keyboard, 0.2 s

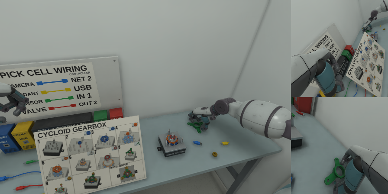R 341 681 686, 0 100 0, -57 0 82, 35, tips 23 20 140, 23 96 141, 9 55 92. L -449 324 357, 0 100 0, -41 0 -91, 8, tips 24 -38 133, 26 -79 136, 9 -54 93. Base. Camera 1552, 0 56 83, 100 0 0

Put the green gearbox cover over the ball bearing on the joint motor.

R> x6 thumb 1 5 -6 index 1 -5 -5
